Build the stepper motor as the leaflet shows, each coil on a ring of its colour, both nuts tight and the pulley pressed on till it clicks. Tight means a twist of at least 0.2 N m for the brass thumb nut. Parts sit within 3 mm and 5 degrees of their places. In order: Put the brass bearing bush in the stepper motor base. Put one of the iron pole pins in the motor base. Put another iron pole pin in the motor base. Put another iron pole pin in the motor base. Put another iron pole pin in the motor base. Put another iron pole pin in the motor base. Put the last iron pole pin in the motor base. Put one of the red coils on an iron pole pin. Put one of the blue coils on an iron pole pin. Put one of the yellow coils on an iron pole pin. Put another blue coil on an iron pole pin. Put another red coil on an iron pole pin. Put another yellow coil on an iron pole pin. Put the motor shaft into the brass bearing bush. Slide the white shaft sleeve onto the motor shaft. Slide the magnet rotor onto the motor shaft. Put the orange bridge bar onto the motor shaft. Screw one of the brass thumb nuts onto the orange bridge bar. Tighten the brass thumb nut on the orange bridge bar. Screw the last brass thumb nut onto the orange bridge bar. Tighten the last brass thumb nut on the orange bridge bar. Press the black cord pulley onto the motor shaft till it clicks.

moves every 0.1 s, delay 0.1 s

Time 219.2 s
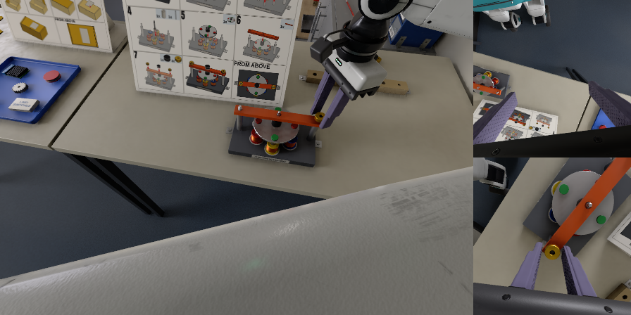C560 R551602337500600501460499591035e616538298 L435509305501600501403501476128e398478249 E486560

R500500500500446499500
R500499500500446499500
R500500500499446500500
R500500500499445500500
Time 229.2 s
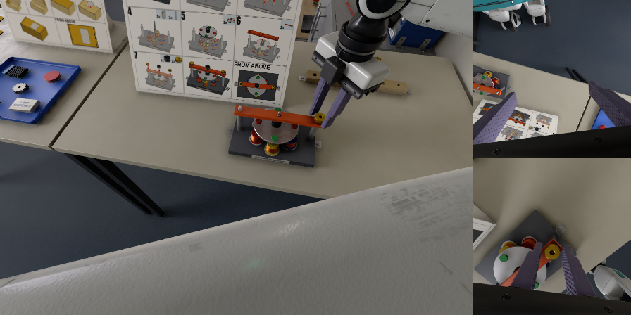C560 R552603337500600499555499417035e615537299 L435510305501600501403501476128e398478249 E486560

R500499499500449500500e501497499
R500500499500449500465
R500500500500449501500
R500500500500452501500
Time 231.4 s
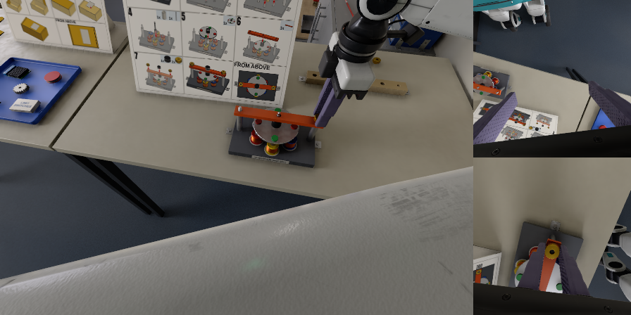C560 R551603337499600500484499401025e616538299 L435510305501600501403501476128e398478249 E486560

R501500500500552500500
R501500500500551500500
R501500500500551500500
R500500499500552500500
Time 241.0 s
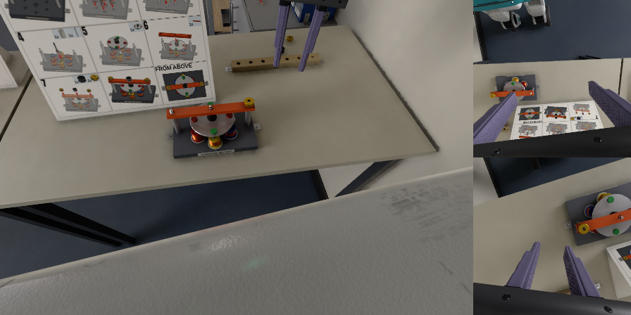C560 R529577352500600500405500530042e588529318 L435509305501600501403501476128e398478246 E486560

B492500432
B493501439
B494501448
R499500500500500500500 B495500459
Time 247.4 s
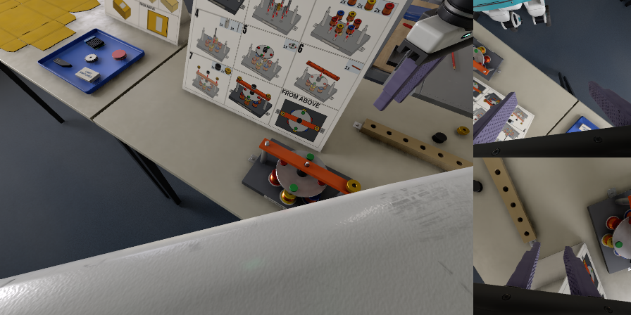C560 R586589336499600501412499453042e630533278 L435510305501600501403501476128e398478249 E486560

R548517497500481499500
R548517499500481500500
R549516501500482500500
R549516503500482499500
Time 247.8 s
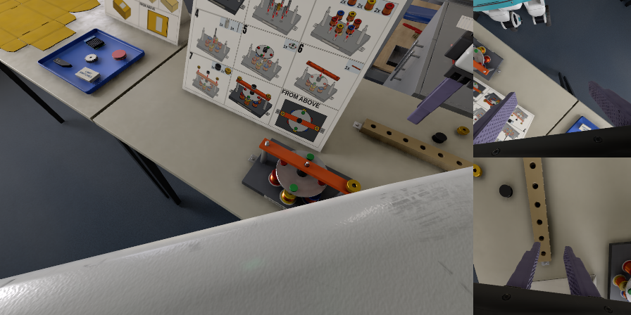C560 R608597334499600500429499430042e635533266 L435510305501600501403501476128e398478249 E486560

R548517506501481499500
R548517508501481500500
R547517510500481500500
R547516511500481499500
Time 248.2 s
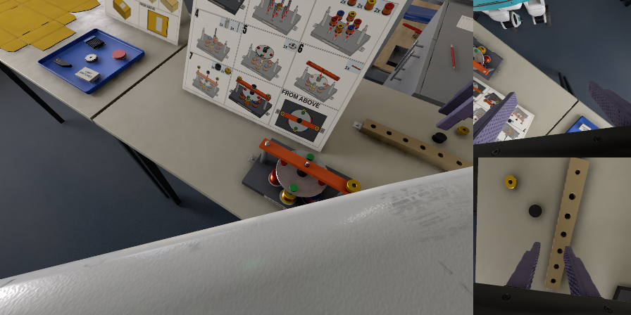C560 R630604337498600500451499413042e636532262 L435509305501600501403501476128e398478249 E486560

R547515512501481499500
R547515512501482499500
R547516513501482499500
R545517513500482499500
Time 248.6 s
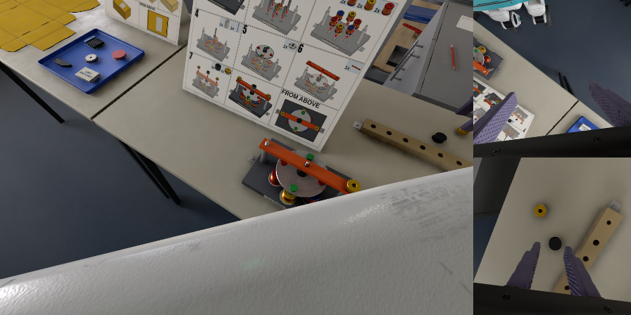C560 R651611342498600499477499403042e634534268 L435509305501600501403501476128e398478249 E486560

R535515511500486499500
R523512508501491499500e490504523
R512507505501495499500
hold
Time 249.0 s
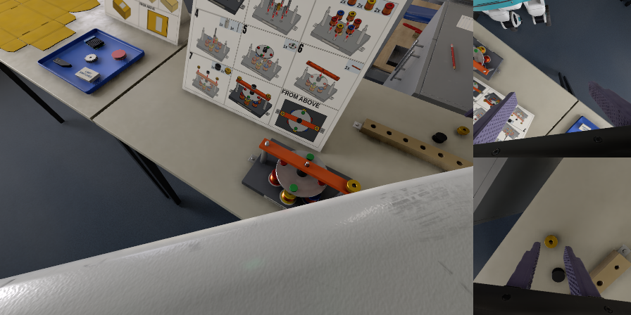C560 R665617345499600499495499400042e629538280 L435509305501600501403501476128e398478249 E486560

hold
hold
R500508500
R500516500
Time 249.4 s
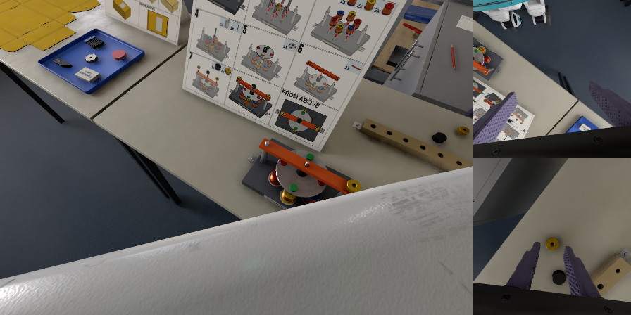C560 R665618346499600500496500400042e628538282 L435509305501600501403501476128e398478249 E486560

R501519500
R501517500
R500513500
R499509501
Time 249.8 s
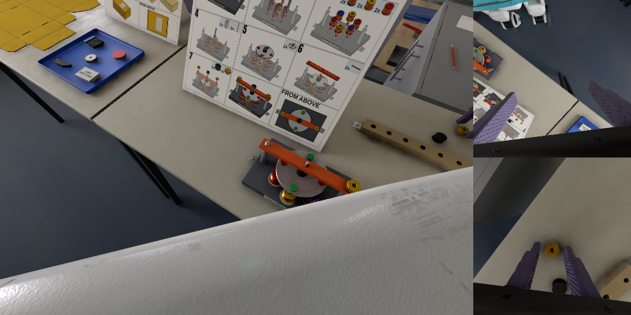C560 R665626345499600499496499400042e627541283 L435510305501600501403501476128e398478249 E486560

R500505501
hold
hold
R500499500500500500460
R500499500500500500460
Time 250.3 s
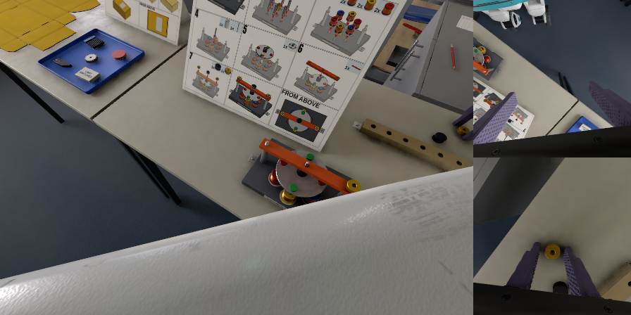C560 R665627346499600500496499400042e626542284 L435510305501600501403501476128e398478249 E486560

R500500500500500500460
hold
R500500500500500500461
hold
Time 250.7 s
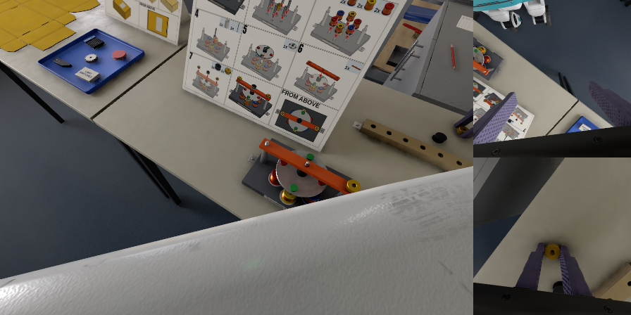C560 R665627346499600500496500400024e626542284 L435509305501600501403501476128e398478249 E486560

R499498500
R495489499500497500500
R489480498500493500500
R475476496500488500500
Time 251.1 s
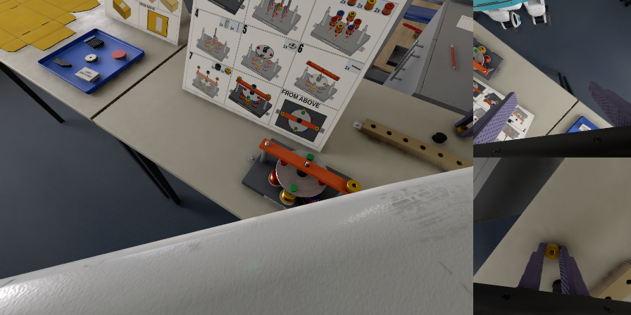C560 R664625346499600499498499400024e627540282 L435510305501600501403501476128e398478249 E486560

R461478494500484500500
R454482493500482501500
R452487491499482501500
R451490491499482501500
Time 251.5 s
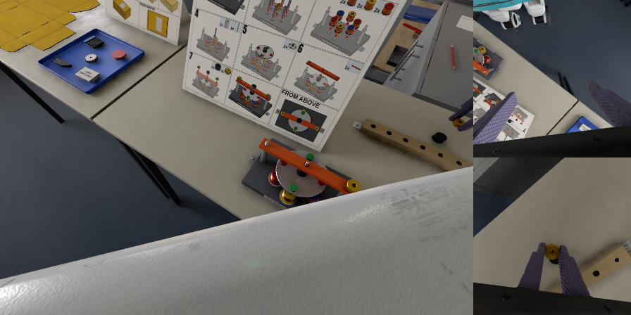C560 R650616344500600500520500402024e633535271 L435509305501600501403501476128e398478249 E486560

R450491491500481501500
R450492491499481501500
R449493492499481501500
R449493492499481501500
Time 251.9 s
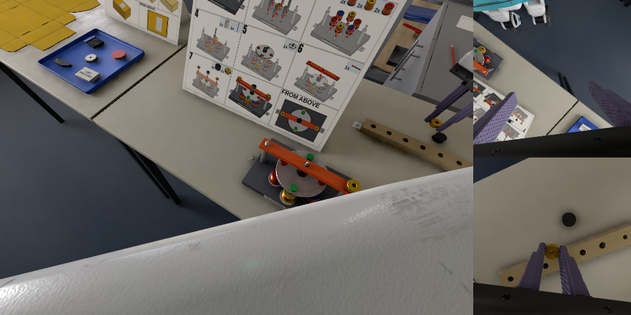C560 R628612340501600500547499412024e635533266 L435509305501600501403501476128e398478249 E486560

R450493491499482501500
R450492491500482501500
R449492490500481501500
R449492490499481501500
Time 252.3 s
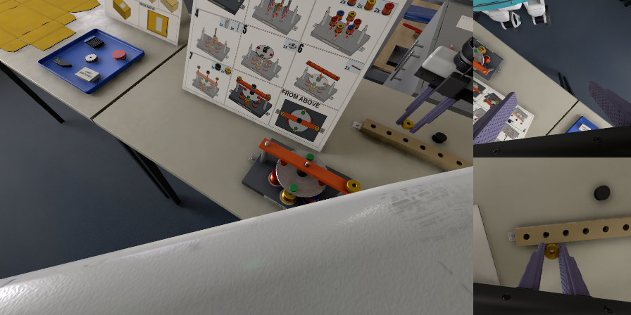C560 R606608336501600500570499428024e634534267 L435510305501600501403501476128e398478249 E486560

R451492490499482501500
R452491490499482501500
R452491491500482500500e491501523
R452492492500482500500e487500527
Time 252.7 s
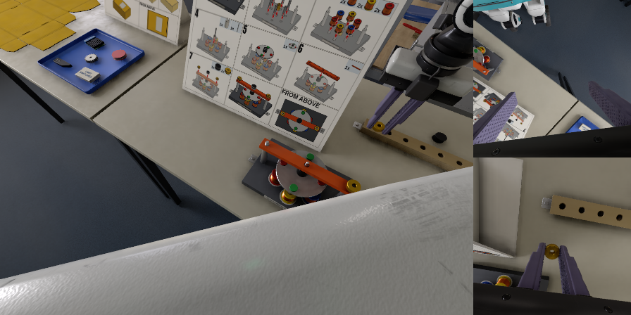C560 R584605332500600499587499451024e632535274 L435510305501600501403501476128e398478249 E486560

R451491492499481501500e485501529
R450491491499481501500
R450492491500482500500
R449491491500482500500
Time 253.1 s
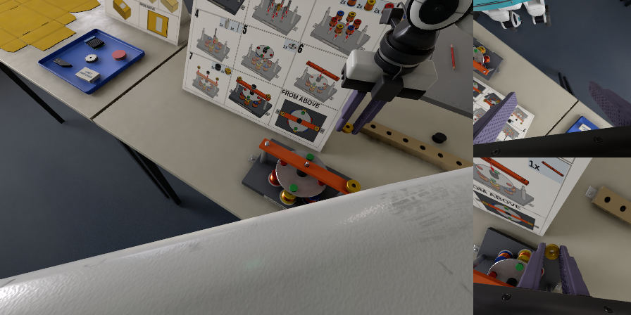C560 R562601328501600499598499478024e625536287 L435510305501600501403501476128e398478249 E486560

R450491492500482501500
R451491492500482501500
R452492491500481501500e464497530
R451494490500481500500e461496529
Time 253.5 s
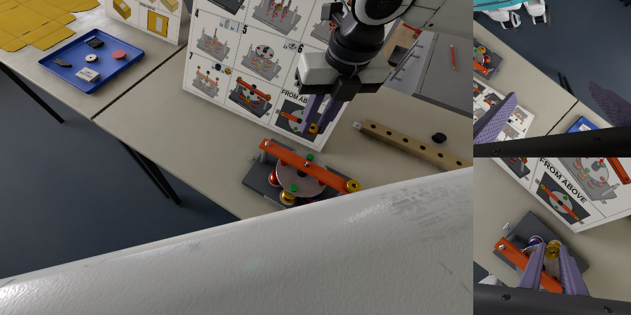C560 R540597325501600500600499506024e611537303 L435510305501600501403501476128e398478249 E486560

R453498491500483500500e460498526
R464504494500487501500
R477508497500491501500
R490506498
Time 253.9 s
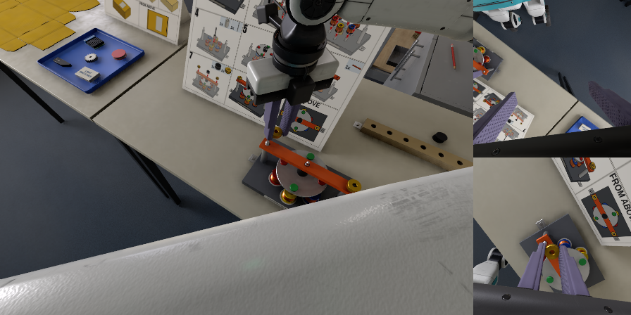C560 R521596321501600500595499531024e595536314 L435509305501600501403501476128e399478249 E486560

R497503499
hold
hold
hold
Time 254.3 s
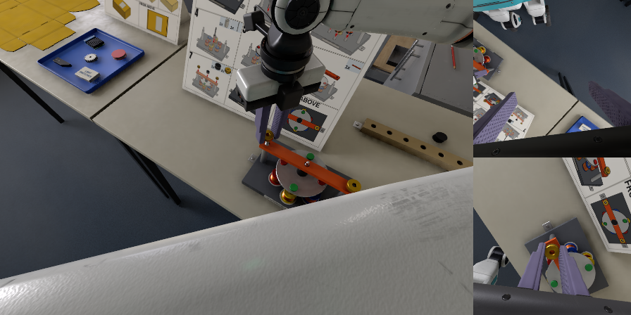C560 R517597321501600500594499534024e592537315 L435509305501600501403501476128e398478249 E486560

R501502500
R502504499
R501505499
R500506499
R500506500
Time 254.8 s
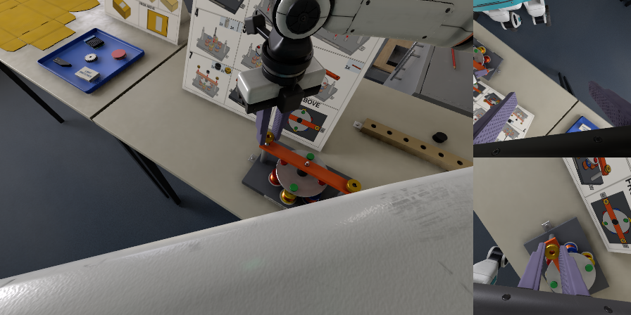C560 R518599320501600500594499534024e593537315 L435509305501600501403501476128e398478249 E486560

R500505500
R500505500
R499505500
R499504501
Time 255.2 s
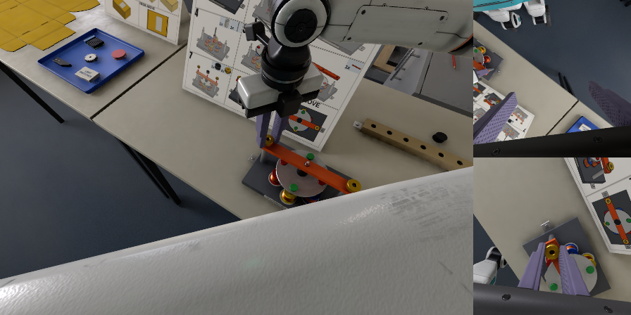C560 R518601320501600500594499534024e593538315 L435509305501600501403501476128e398478249 E486560

R500500500
hold
hold
hold
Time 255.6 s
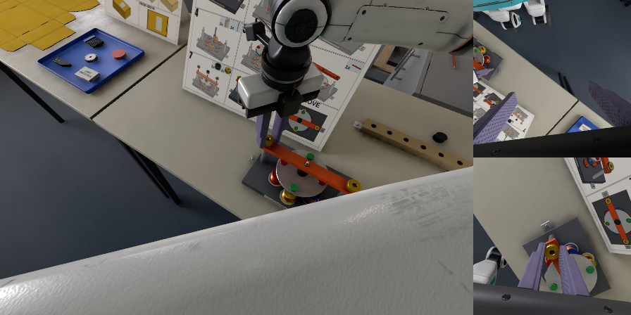C560 R518601320501600500594499534024e593538314 L435509305501600501403501476128e398478249 E486560

hold
hold
R499500500500522500500
R499500500500544500500
R499500500500552500500
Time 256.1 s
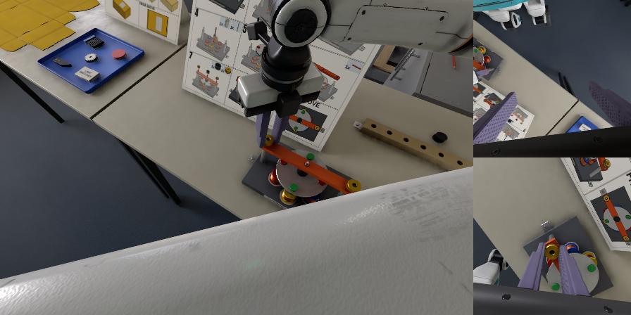C560 R518601320501600500598499521024e593539315 L435509305501600501403501476128e398478249 E486560

R500500500500553500500
R500500500500552500500e500499500
R500500500500552500500
R500500500500553500500
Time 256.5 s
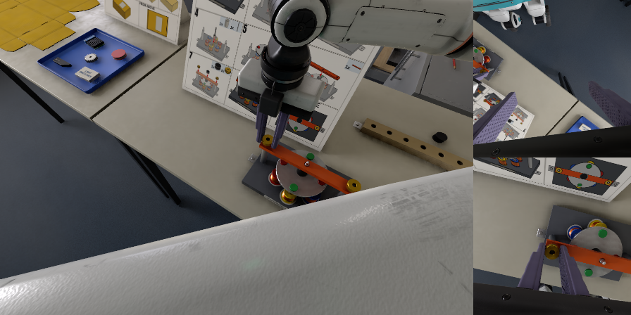C560 R518601320500600499584499445024e593539315 L435509305501600501403501476128e398478249 E486560

R500500500500553500500
R500500500500553500500
R499500500500552500500e501500500
R499500500500552500500
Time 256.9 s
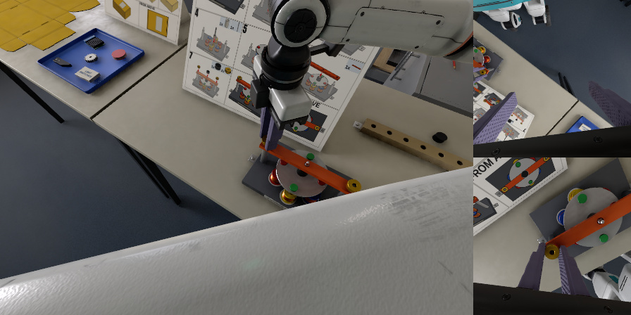C560 R519601320500600499518499402024e593541314 L435509305501600501403501476128e398478249 E486560

R499500500500553500500
R499500500500553500500
R500500500500553500500e500499500
R500500500500552500500
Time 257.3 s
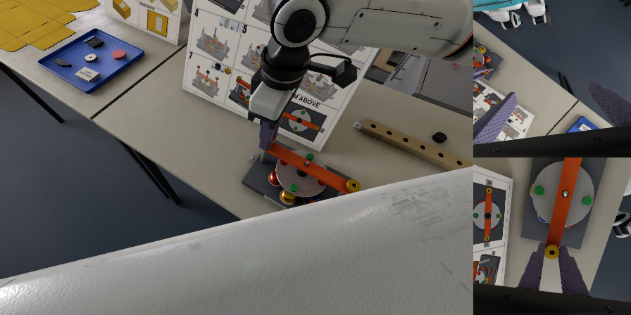C560 R518602320499600500442499419024e592541314 L435509305501600501403501476128e398478249 E486560

R499500500500552500500
R499500500500553500500
R499500500500553500500
R499500500500553500500e500500500
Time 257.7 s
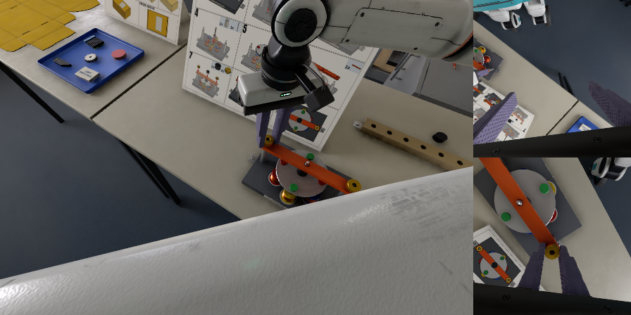C560 R518601319499600500401499485024e592542314 L435509305501600501403501476128e398478249 E486560

R499501500500553500500
R499501500500552500500
R499501501500552500514
R499501501500553500511
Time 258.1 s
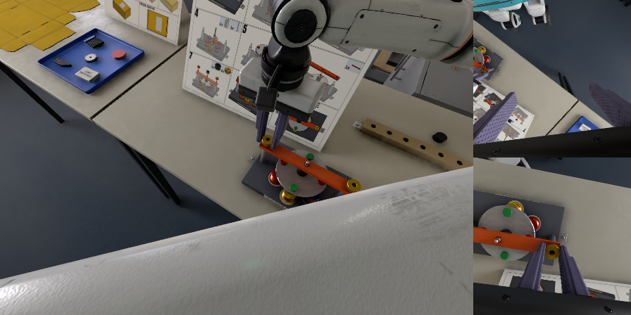C560 R518601320500600501421499561024e592543314 L435509305501600501403501476128e398478249 E486560

R499501500500550500500e500500500
R499501500500531500500
hold
hold
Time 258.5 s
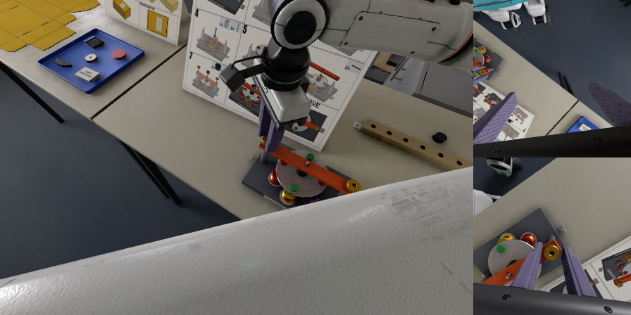C560 R517602320500600501475499597035e592543314 L435509305501600501403501476128e398478249 E486560

hold
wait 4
R500499501
R500498501
R500499500
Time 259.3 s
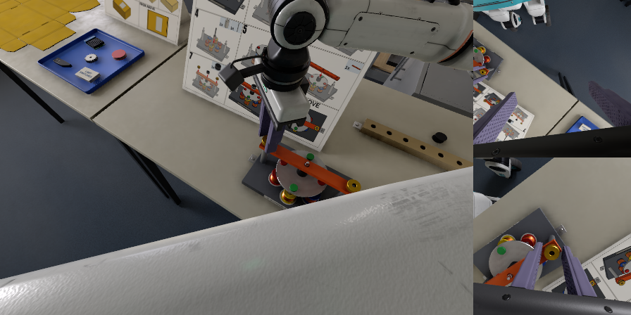C560 R517602320500600501476499597035e592543314 L435509305501600501403501476128e398478249 E486560

hold
hold
R500500500500478500500
R500500500500455500500
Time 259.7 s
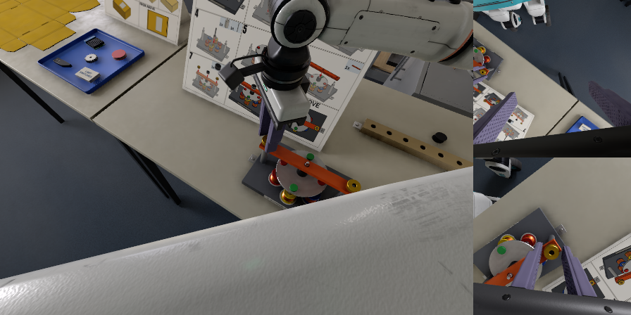C560 R517602320500600501472499596035e592543314 L435509305501600501403501476128e398478249 E486560

R500500500500446500500
R500500500500446500500
R500500500500446500500e499494501
R500500500500446500500
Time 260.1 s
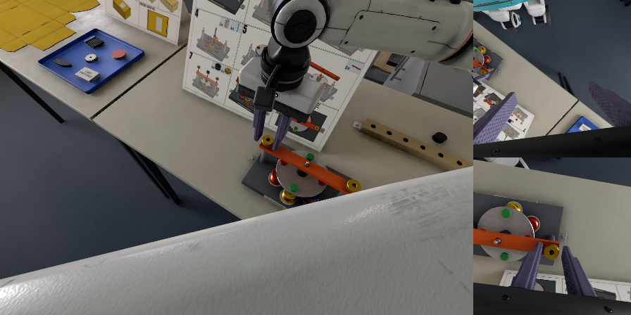C560 R517602320500600501411499546035e592543314 L435509305501600501403501476128e398478249 E486560

R500499500500446500500
R500499500500446500500
R500500500500446500500
R500500500500446500500
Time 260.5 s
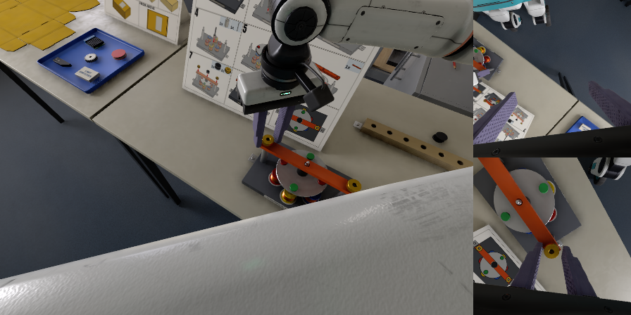C560 R518601320499600500406499466035e593541314 L435509305501600501403501476128e399478249 E486560

R500500500500446500500
R500501500500446500500e501496500
R500501500500446500500
R500500500501446500500
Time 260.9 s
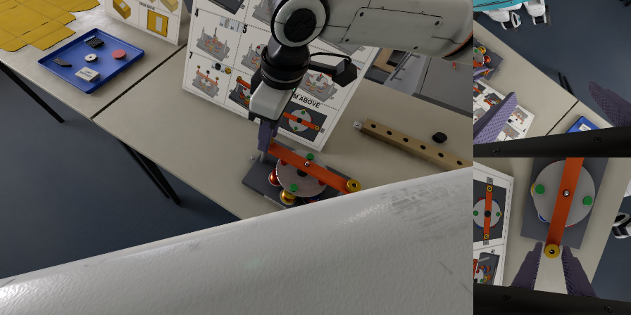C560 R518602320499600499461499408035e593541314 L435509305501600501403501476128e398478249 E486560

R500500500501446500500
R500500500500446500500
R500500500500446500500
R500500500500446500500e499495501
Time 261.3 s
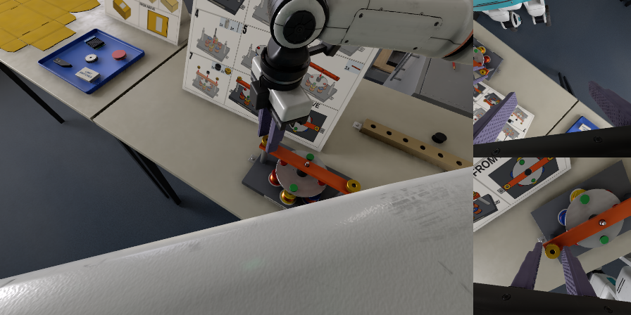C560 R518602320499600499542499409035e593541314 L435510305501600501403501476128e398478249 E486560

R500500500500446500500
R500500500500446500500
R500500500500446500500
R500500500500446500500
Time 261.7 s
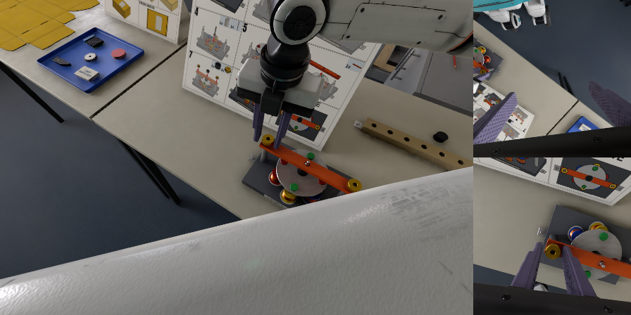C560 R518601320501600499595499469035e592539315 L435508305501600501403501476128e399478249 E486560

R500500500500446501500e502498499
R500500500500446501500
R500500500500446500500
R500500501500446500465
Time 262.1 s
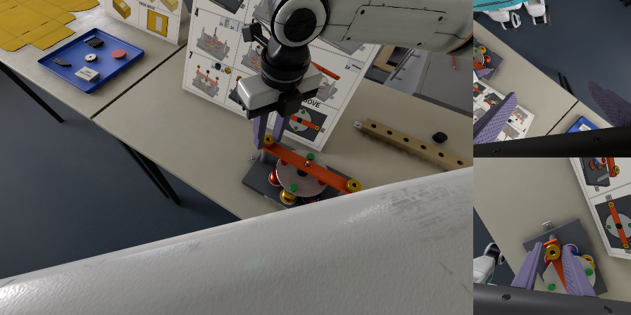C560 R518601320501600499587500549035e593539315 L435509305501600501403501476128e398478249 E486560

R500500501500446500500e501497500
R500500500500450500500
R500500500500469500500
R500500500500489500500
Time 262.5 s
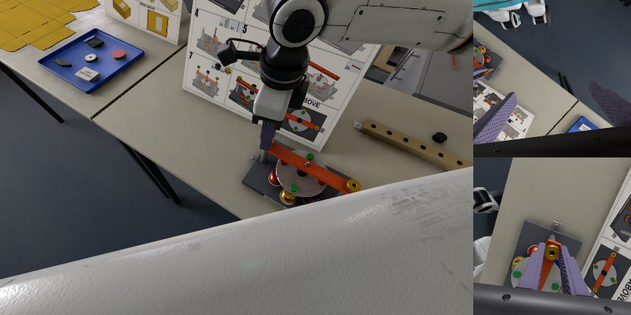C560 R517602320501600500530500595025e592538315 L435509305501600501403501476128e398478249 E486560

hold
hold
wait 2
R500501500500523500500
R500501500500546500500
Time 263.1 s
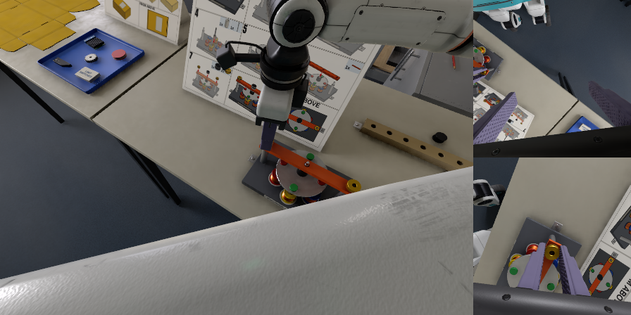C560 R517601320501600500526500597025e592538315 L435509305501600501403501476128e398478249 E486560

R500501500500554500500e500499500
R500500500500554500500
R500501500500554500500
R500501499500554500500
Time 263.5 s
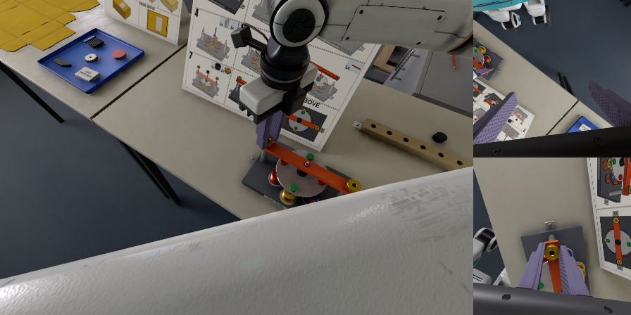C560 R518601321501600499585500552025e593539315 L435509305501600501403501476128e398478249 E486560

R500501499500554500500
R499501499500554500500
R499501499500554500500e501499500
R499501499500554500500
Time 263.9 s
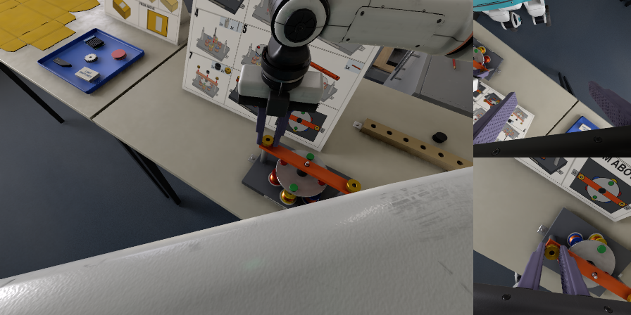C560 R518602320500600499596499473025e593540314 L435509305501600501403501476128e398478249 E486560

R499501499500554500500
R499501499500554500500
R499501499500554500500
R499501499500554500500e500501500
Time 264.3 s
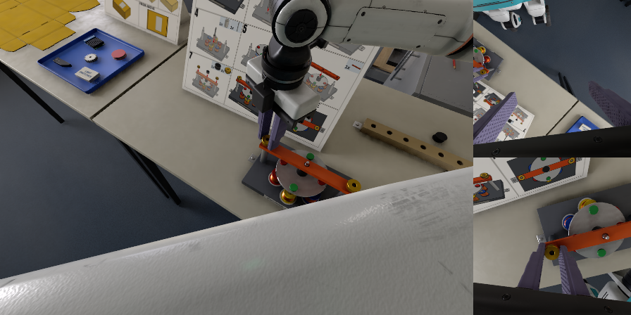C560 R519601320500600499545500411025e593540314 L435509305501600501403501476128e398478249 E486560

R498501499500554500500
R498501500500554500500
R498501500500554500500
R498501501500554500500e501501500
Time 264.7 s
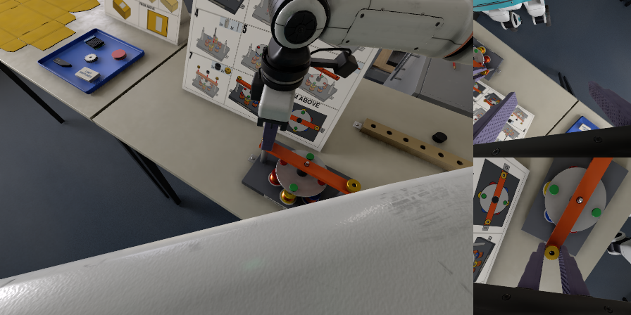C560 R519602320500600500465500406025e593541314 L435509305501600501403501476128e398478249 E486560

R498501501500554500500
R499501501500554500500
R499501502500554500500
R499501502501555500500e501501500
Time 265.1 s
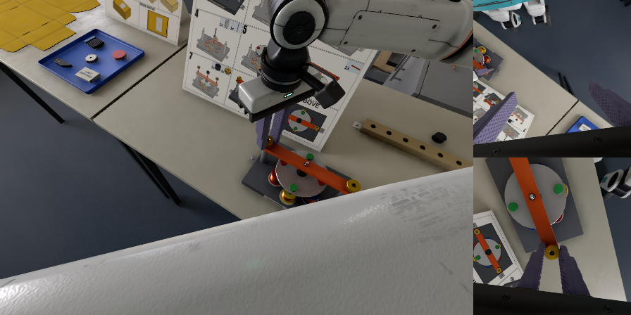C560 R518602319500600500408500462025e592542314 L435509305501600501403501476128e398478249 E486560

R499501502501555500500
R499500502501554500500
R500500502501554500500
R500500502500554500515e500499500
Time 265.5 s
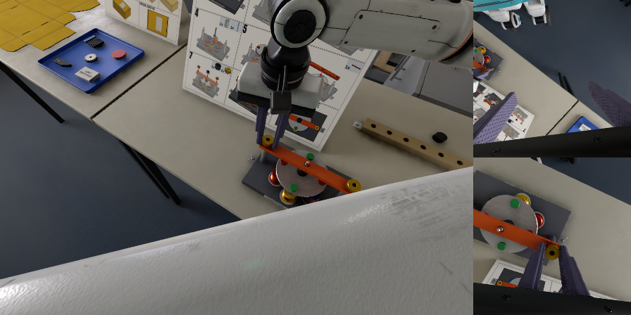C560 R518602319500600500409500542025e592543314 L435509305501600501403501476128e398478249 E486560

R500500502500554500510
R500501501501551500500
R500501501500532499500
R500500500
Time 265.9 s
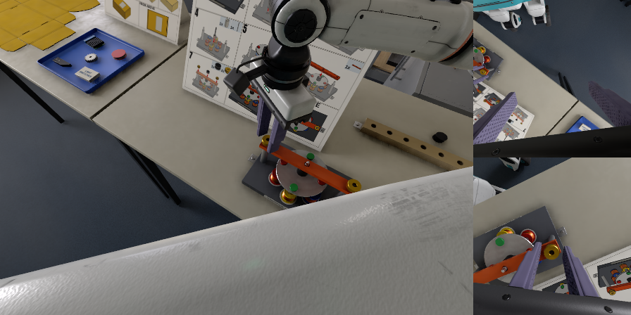C560 R518602320500600501468499595040e593543314 L435509305501600501403501476128e398478249 E486560

R500499500500501500500
hold
R500500500
hold
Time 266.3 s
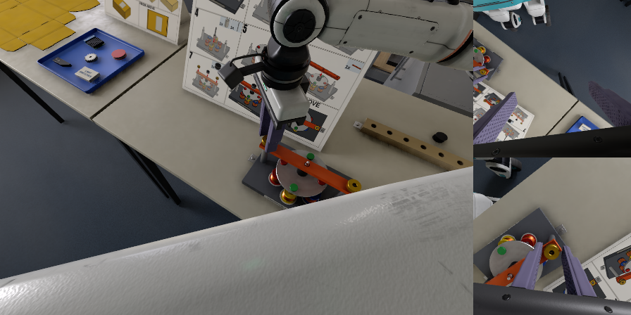C560 R518602320501600500477500597035e592543314 L435509305501600501403501476128e398478249 E486560

hold
R500500500500477500500
R500500500500454500500
R500500500500447500500e502497500
R500500500500446500500
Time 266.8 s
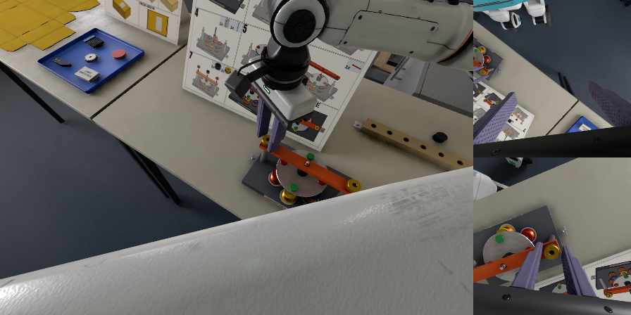C560 R518602320501600501446500584035e592543314 L435509305501600501403501476128e398478249 E486560

R500500500500446500500
R500501499500446500500
R500501500500446500500e502497500
R500500501500446500500
